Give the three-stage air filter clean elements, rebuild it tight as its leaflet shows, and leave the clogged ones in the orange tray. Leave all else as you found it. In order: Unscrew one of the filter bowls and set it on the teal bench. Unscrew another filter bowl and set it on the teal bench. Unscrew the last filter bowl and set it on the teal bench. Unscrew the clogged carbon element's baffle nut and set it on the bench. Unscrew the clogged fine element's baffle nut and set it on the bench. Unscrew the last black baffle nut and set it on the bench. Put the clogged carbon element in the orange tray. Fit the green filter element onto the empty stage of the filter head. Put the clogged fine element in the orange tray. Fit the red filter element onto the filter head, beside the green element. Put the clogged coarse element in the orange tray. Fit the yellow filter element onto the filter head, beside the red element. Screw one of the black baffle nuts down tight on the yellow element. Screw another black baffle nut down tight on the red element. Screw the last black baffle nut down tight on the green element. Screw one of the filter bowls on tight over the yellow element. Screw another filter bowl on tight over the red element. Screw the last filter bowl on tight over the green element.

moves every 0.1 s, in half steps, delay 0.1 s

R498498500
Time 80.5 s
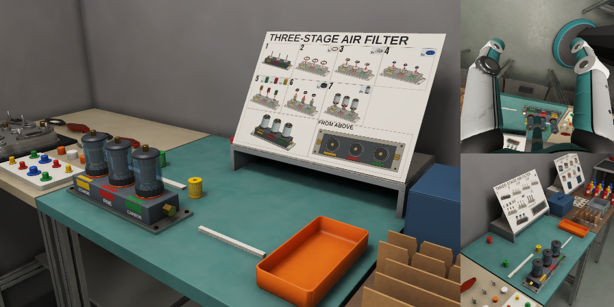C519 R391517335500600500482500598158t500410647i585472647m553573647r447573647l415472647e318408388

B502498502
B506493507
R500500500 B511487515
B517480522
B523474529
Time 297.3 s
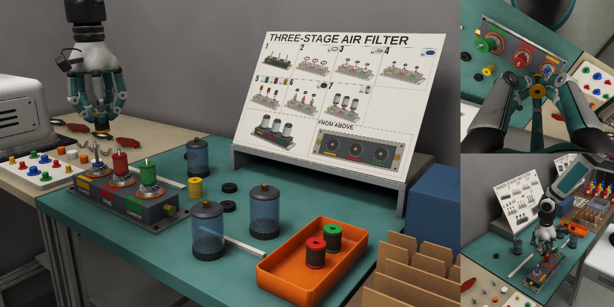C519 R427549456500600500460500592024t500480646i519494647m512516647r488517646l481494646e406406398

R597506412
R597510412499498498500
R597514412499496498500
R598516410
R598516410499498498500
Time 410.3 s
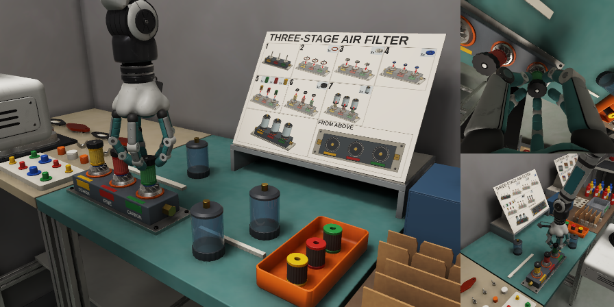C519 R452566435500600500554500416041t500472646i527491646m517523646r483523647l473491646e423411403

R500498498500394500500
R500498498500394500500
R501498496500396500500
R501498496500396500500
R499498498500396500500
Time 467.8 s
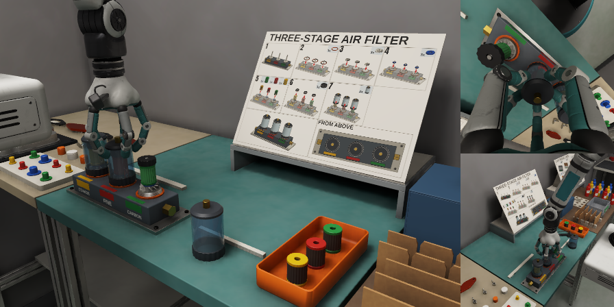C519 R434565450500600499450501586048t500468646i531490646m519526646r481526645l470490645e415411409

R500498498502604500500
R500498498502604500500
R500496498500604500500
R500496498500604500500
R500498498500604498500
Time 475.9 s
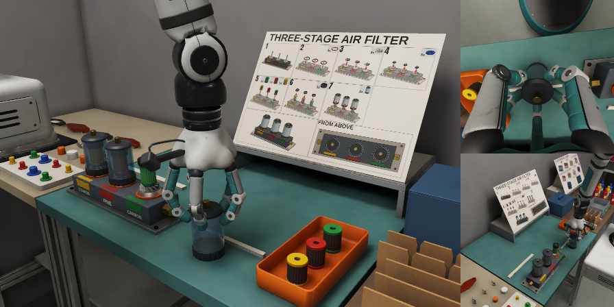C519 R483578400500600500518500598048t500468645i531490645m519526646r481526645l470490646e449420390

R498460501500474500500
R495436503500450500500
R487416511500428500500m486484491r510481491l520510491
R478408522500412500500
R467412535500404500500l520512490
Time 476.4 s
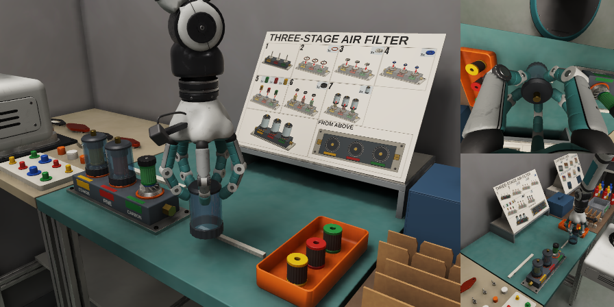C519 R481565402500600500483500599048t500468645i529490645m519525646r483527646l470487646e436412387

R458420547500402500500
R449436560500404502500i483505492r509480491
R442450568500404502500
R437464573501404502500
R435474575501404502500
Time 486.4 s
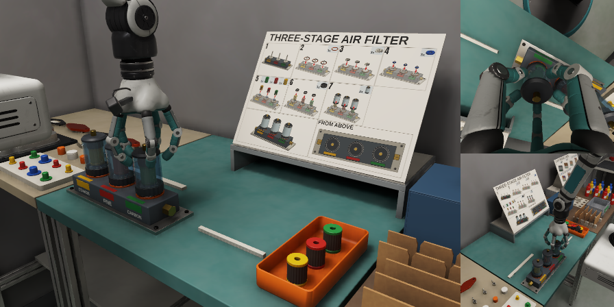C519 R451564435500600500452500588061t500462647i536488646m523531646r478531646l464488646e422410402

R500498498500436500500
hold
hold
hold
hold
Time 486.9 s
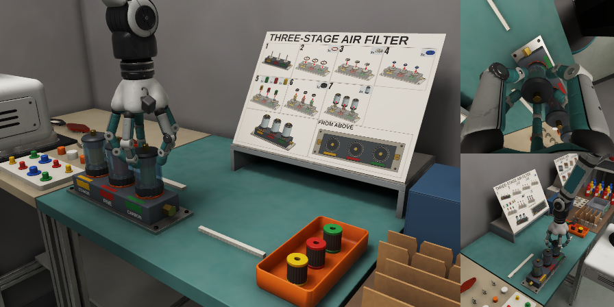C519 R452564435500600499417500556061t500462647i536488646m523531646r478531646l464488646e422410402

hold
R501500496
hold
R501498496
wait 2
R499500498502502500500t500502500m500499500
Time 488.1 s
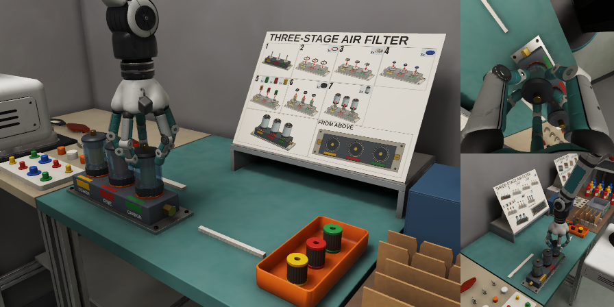C519 R452564435500600500421500561052t500466647i533489646m520527647r480527646l468490646e422410402

R499500498500566500500t500504499i498501499m497497499r502497499l503501499
R499500498500590500500t500511497i490504496m492489495r506490496l512503496
R501500496500600500500t500516494i482507492m487482491r511483491l521506491
R500498498500604500500t500518492i479508490m486481489r513481489l523506489
R500498498500604500500t500517493l522505490
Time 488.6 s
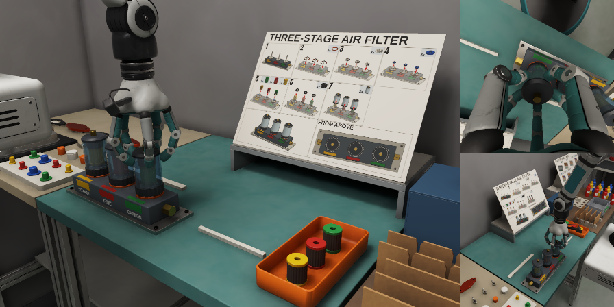C519 R452564435500600500476500597049t500468647i531490646m519526647r482526646l469491646e422410402

R500498498500604500500
R500498498500604500500r512481490
R500498498500604500500i481507491
R500498498500604500500
R500498498500604500500
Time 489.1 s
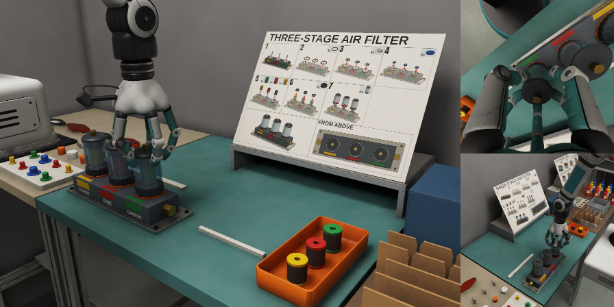C519 R452565435500600500568500573048t500468646i530490646m519525646r482526646l469491646e422410402

R499498498500604498500
R499498498500604498500
R501498496500604500500
R501498496500604500500
R499498498500604500500r511481490l522504490
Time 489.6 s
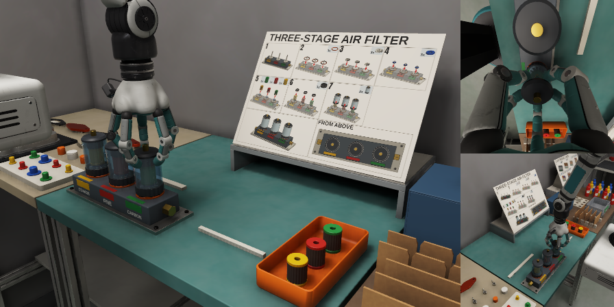C519 R452565435500600500599500484048t500468646i530490646m519525646r482526646l469491646e422410402

R499498498500604500500
R500498498500604500500
R499498498500604498500
R499498498500604498500
R500498498500604500500
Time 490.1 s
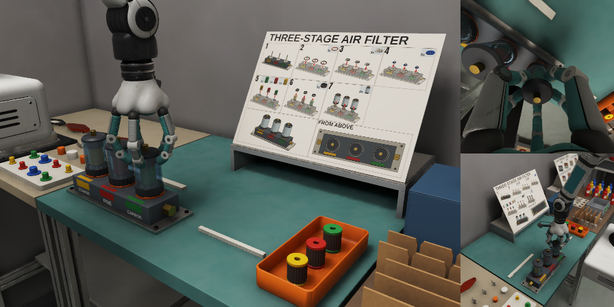C519 R452565435500600500540500409048t500468646i530490646m519526646r482526646l469491646e422410402

R500498498500604500500
R499498498500596500500
R499498498500560500500
hold
hold
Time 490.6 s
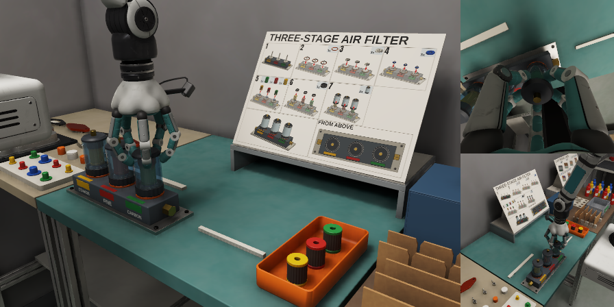C519 R452565435500600500458500409048t500468646i530490646m519526646r481526646l469491646e422410402

R500498498500500500500
Rt500512495i485505494m489486493r508485493l517503493
R500498498500498500500t500504498i495502498m496495498r503495498l506501498
R500498498500496500500t500499500i501500500m501500500r500501500l499500500
R500498498500494500500m501500500
R499498498500494500500m501500500r500501500
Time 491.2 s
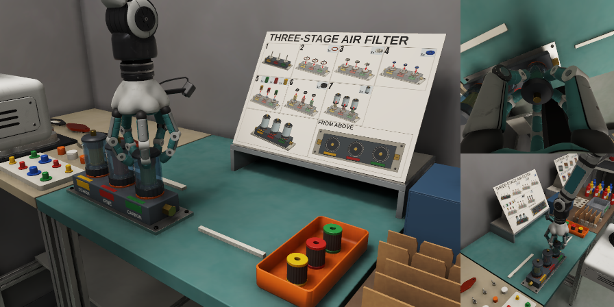C519 R452565435500600500459500409051t500466647i532490646m519527647r480527646l468490646e422410402

R499498498500494500500t500499500i500499500m501500500l500500499
R500498498500486500500t500497500i502499500m502502500r499502500l498499500
R500498498500452500500t500496500i504498500m503503500r498503500l496499500
R500500498500416500500m502502499
R499500498500402500500i502499500m501502500l498499500
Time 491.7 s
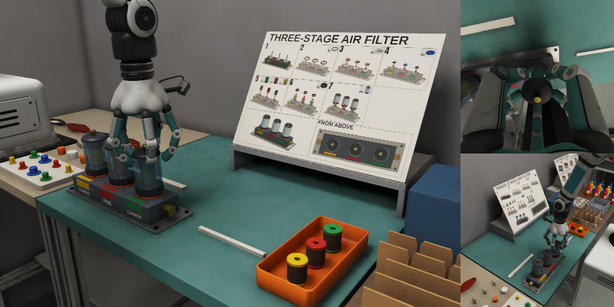C519 R452565435500600500485500401058t500462647i535488646m522529647r479529646l465489646e422410402

R499498498500398500500r499501500
R501498496500398500500
R501498496500398502500
R500500498500398502500
R500500498502398500500
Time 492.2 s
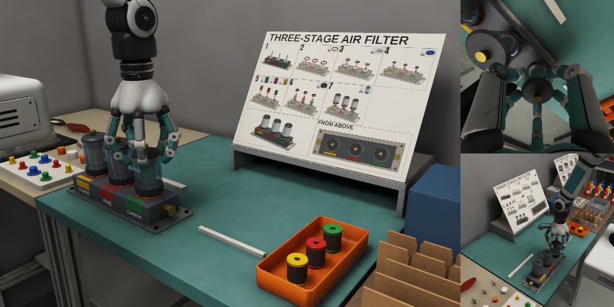C519 R452565435500600499573500432060t500462647i536488646m522531647r478531647l464489646e422410402

R500498498502398500500
R500498498500400500500
R500498498500400500500
R499498498500398500500
R499498498500398500500
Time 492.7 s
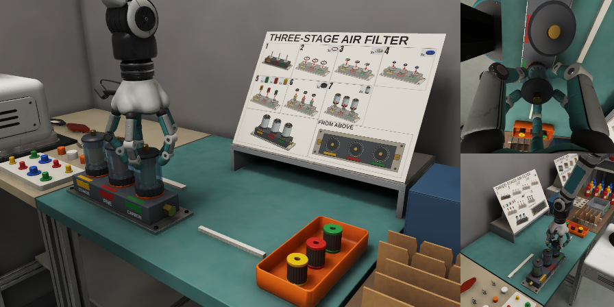C519 R452565435500600500598500522060t500462647i536488646m522531647r478531647l464489646e422410402

R500500498500398500500
R501500496500398500500
R501498496500398500500
R500498498500398500500
R500498498500398500500
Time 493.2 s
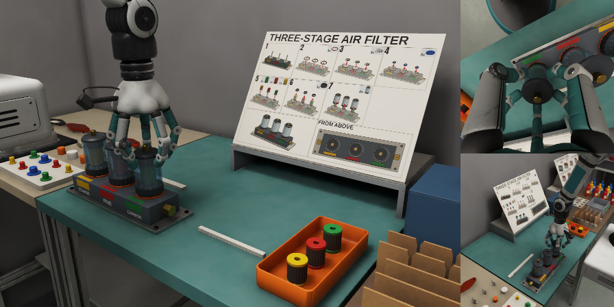C519 R452565435500600500537500593060t500462647i536488646m522531647r478531647l464489646e422410402

R499498498500398500500
R499498498500400500500
R500500498500400500500
R500500498500398500500
R500498498500398500500
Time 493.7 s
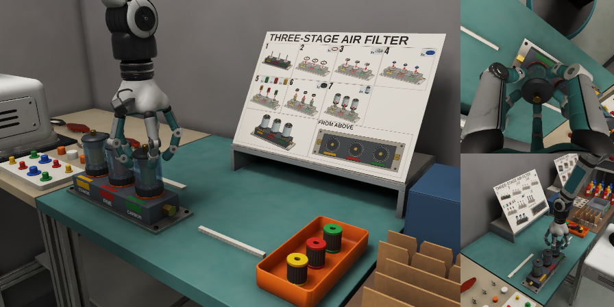C519 R452565435500600500444500583060t500462647i536488646m522531647r478531647l464489646e422410402

R500498498500402500500
R500498498500434500500
R499500498500474500500
hold
R501498496
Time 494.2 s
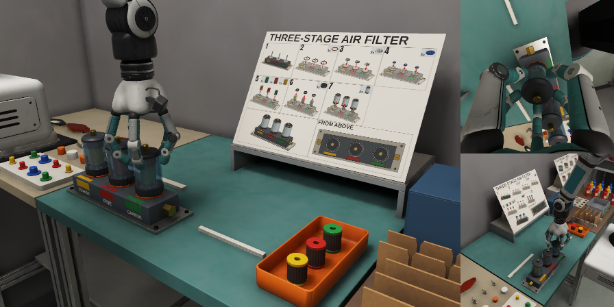C519 R452565435500600500407500538060t500462647i536488646m522531647r478531647l464489646e422410402

Rt500501500m499499500r500499500
R500498498500502500500t500505500i497501500m497496500r503496500l503501500
R499500498500506500500i496502500l504501500
R499500498502508500500t500505500m497496500r503496500
R500498498502510500500t500505500i496502500m497496500r503496500l504501500
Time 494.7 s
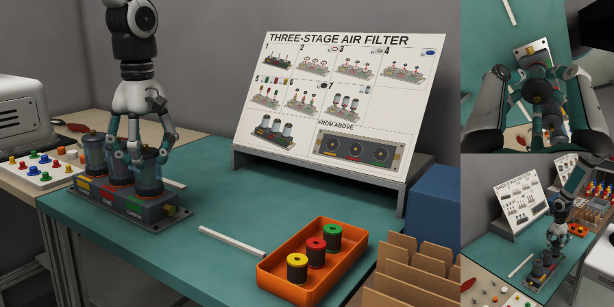C519 R452565435500600500409500541052t500465647i533489646m520528647r480528647l467489646e422410402

R500498498500520500500t500501500i496501501m500499500r501498500l504501501
R500498498500534500500t500500499i499500500r500500499l499500500
R500500498500560500500t500507497i493502497m494492496r505492496l507502497
R500500498500588500500t500514495i485505493m488485492r510485493l515504493
R500498498500600500500t500519492i478508489m484480488r514479489l523506489
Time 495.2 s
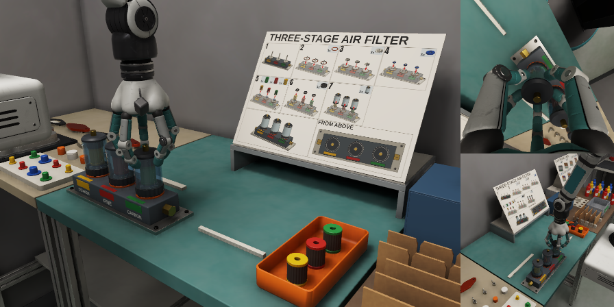C519 R452565435500600500430500571049t500467647i531489646m520526647r481527646l468491646e422410402

R500498498500602500500i479508490
R500498498500604500500
R501498496500604500500l521505490
R501498496500604500500
R500498498500604500500
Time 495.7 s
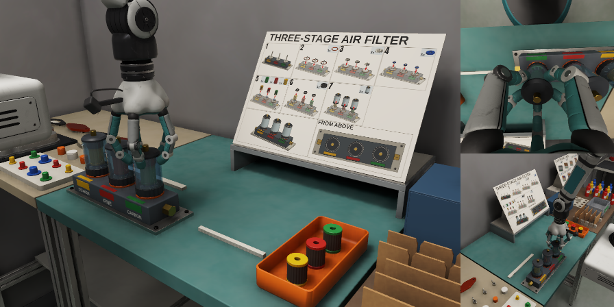C519 R452565435500600500520500598048t500468646i530490646m519525646r482526646l469491646e422411402

R500498498500604500500
R501498496500604500500
R499498496500604500500
R499498498500602498500
R499498496500602498500
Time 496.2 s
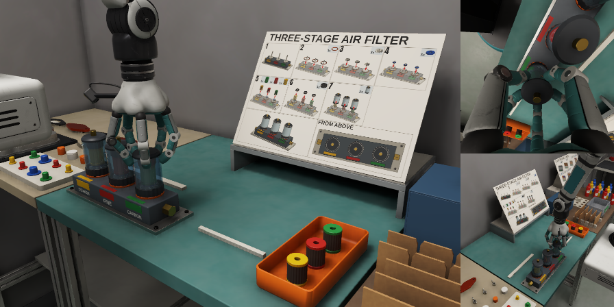C519 R452565435500600500593500537048t500468646i530490646m519525646r482526646l469491646e422411402

R499498496500604500500
R499498498500604500500
R500498498500604500500t500517493i480509490m484482489r512480490l522503490
R500496498502604500500
R500496498502606500500i481513490m479485489r507477490l523499491
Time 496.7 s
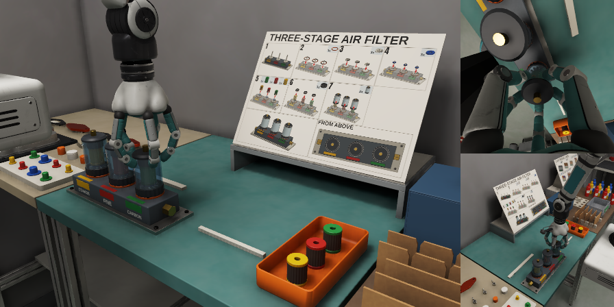C519 R452565435500600500583500444048t500468646i529486646m523522646r486528646l469494645e422411402

R500498498500470500500i483517490m476488489r503474490l523495491
Ri486522490m472492489r498471490l524491491
hold
Ri486516491m481487490r508475489l525500489
Ri486513492r511477489l525503489
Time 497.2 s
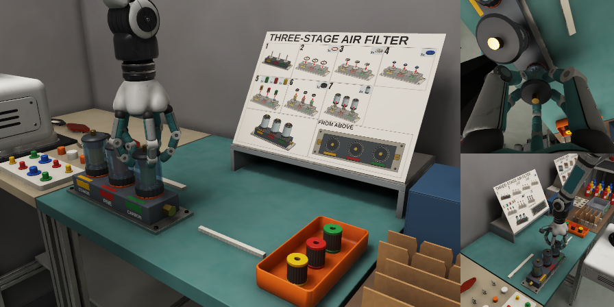C519 R452565436500600500586500448047t500468646i528491645m517525646r480527647l467488646e423411402

R499498496500500500500
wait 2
R499498496i486512492m484486490l525504489
R500498498500500500500
hold
Rr511476488l525505489
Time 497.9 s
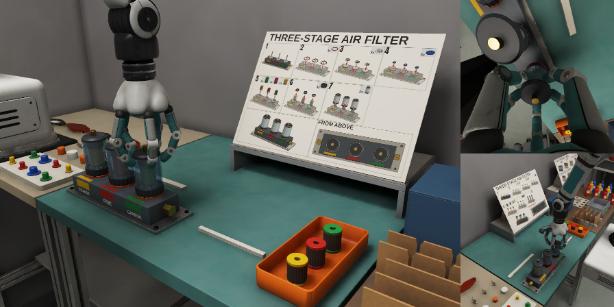C519 R452565436500600499586500449047t500468646i527491645m516525646r480527647l467488646e423411403

hold
R499498496t500513495i489507495m488488493r510481492l521505492
R498498493t500505498i496504498m495496497r504492497l508502497
R496500491502500499500t500499500i501500500m500501500r500500501l500499500
R496500491502498499500r499500500
R496500493502496500500t500499500m499500500r499500500l499499500
R498500493i499501499m499500499r499500499
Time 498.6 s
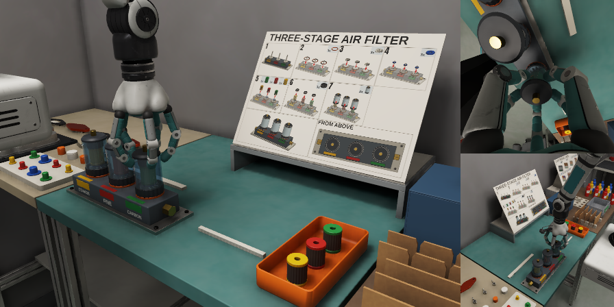C519 R452565436500600500586500450051t500467647i530490646m518526647r479528648l466488646e422411402

Rt500498499i501500499m500502499r498502499l497499500
Rt500495499i504499499m502505499r497503499l496499500
R499498496t500495500i505498500m503505500r498503500l497500500
R500494498t500498501i505498501r500501500l499501500
R500464498t500496500i506498501m504503500r499503500l497500500
